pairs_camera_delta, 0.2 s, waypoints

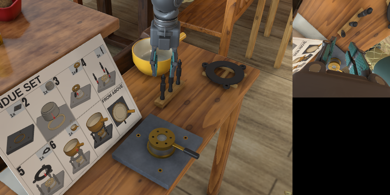R 53 -92 1004, 0 75 66, 100 6 -7, 40. Camera 770, 0 -75 -66

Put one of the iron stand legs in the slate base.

position x=+1 y=-16 z=+13 rotation rx=+0.0 ry=+4.9 rz=+4.3
